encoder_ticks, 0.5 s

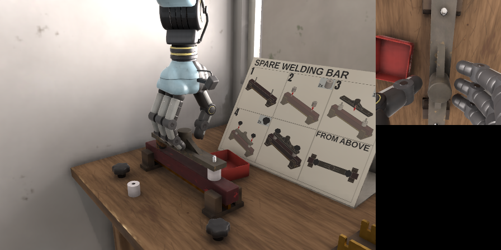R joints 52 54 25 82 -27 50 -138, 692 -454 135, -1 1 -100, -51 86 1, 50, tips 0 -38 175, 30 36 178, 0 36 178, -30 35 178. Torso joints 581. Camera -69 -401 426, 94 -7 -33, -9 -100 -3
2634,2665,2338,2984,1741,2618,476,50,0,-38,175,30,36,178,0,36,178,-30,35,178,581

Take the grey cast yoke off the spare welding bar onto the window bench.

2631,2669,2335,2985,1738,2610,481,47,0,-36,175,30,33,178,0,33,178,-30,33,178,581
